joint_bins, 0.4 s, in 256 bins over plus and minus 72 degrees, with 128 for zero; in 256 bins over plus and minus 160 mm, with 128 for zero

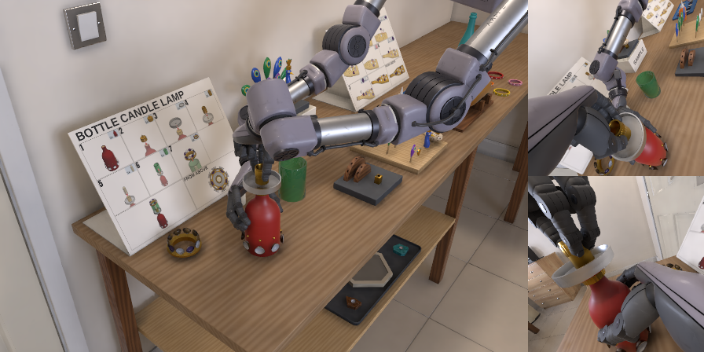R joints 33 -13 35 65 -48 -26, 561 92 90, -22 84 -50, 97 25 0, 73, tips 15 4 125, 25 92 126, 5 93 125, -15 90 122, -37 88 109. L joints 37 3 56 -141 96 87, 561 97 208, 1 0 -100, 7 100 0, 21, tips 16 -29 124, 22 -65 125, 5 -65 125, -11 -40 61, -27 -38 55. Torso joints 548. Base. Camera 851 900 742, -29 -79 -54, -94 35 -1

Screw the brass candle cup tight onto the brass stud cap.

127 128 129 128 128 128 156 128 128 128 128 128 128 128 128 128 128 128 128 128 128 128 153 123 84 110 142 71 19 127 137 131 128 124 128 128 124 130 128 128 127 128 128 128 128 128 128 128
